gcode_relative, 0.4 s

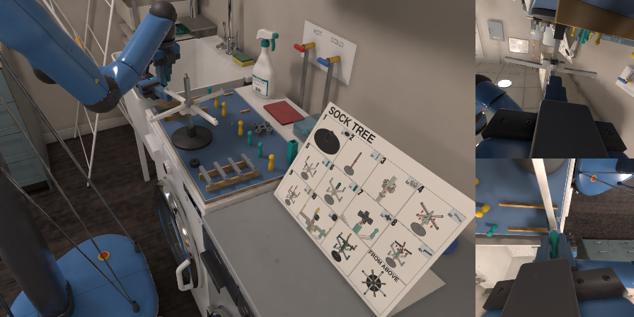R 447 129 1036, -5 22 -97, -97 -26 0, 16. L 450 122 970, 26 -97 0, 97 26 0, 0. Base. Camera 174 -983 1570, 35 71 -62, 90 -44 0

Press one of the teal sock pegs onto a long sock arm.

T1 G91 G1 X-0.2 Y-3.0 Z-8.6 A0.6 B0.2 C0.0 S0.0
T2 G91 G1 X-1.6 Y-1.1 Z1.6 A0.0 B0.0 C0.0 S0.2
